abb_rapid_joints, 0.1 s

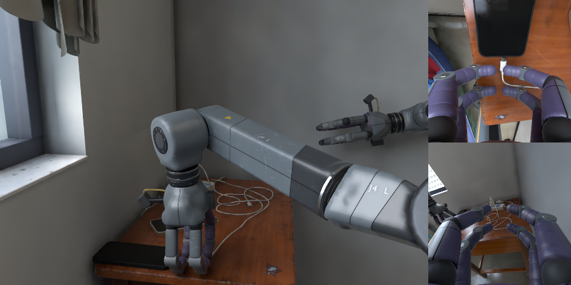R joints -10 54 -31 129 57 -7 85, 564 -48 925, 62 76 -18, 71 -65 -27, 29, tips 22 -25 176, 22 24 176, -22 24 176, -22 -24 176. L joints -18 27 17 113 40 -99 132, 434 476 748, 4 -14 -99, 70 -70 13, 10, tips 22 14 156, 22 -15 156, -22 -14 156, -22 15 156. Torso joints 663. Camera -128 812 1132, 81 -55 -21, -56 -83 0
T_ROB_R: MoveAbsJ [-10.1,53.7,-30.8,129.3,56.7,-7.2,85.2], vmax, fine, tool0;
T_ROB_R: g_MoveTo 29.5;
T_ROB_R: Set_thumb [22.1,-24.5,176.0];
T_ROB_R: Set_index [22.1,24.1,176.1];
T_ROB_R: Set_middle [-22.1,24.1,176.1];
T_ROB_R: Set_ring [-22.1,-24.1,176.1];
T_ROB_L: MoveAbsJ [-17.6,27.4,17.1,113.0,39.6,-98.7,132.3], vmax, fine, tool0;
T_ROB_L: g_MoveTo 10.0;
T_ROB_L: Set_thumb [22.4,14.3,156.0];
T_ROB_L: Set_index [22.1,-14.8,155.7];
T_ROB_L: Set_middle [-22.1,-14.3,155.8];
T_ROB_L: Set_ring [-22.1,14.5,155.9];
Set_torso [662.9];

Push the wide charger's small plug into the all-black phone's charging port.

T_ROB_R: g_MoveTo 29.9;
T_ROB_R: Set_thumb [22.1,-24.8,176.1];
T_ROB_R: Set_index [22.1,24.2,176.2];
T_ROB_R: Set_middle [-22.1,24.2,176.2];
T_ROB_R: Set_ring [-22.1,-24.2,176.2];
T_ROB_L: MoveAbsJ [-17.6,27.4,17.1,112.9,39.6,-98.7,132.3], vmax, fine, tool0;
T_ROB_L: Set_thumb [22.4,15.2,156.0];
T_ROB_L: Set_index [22.1,-14.8,155.6];
T_ROB_L: Set_middle [-22.1,-14.1,155.5];
T_ROB_L: Set_ring [-22.1,13.9,155.8];
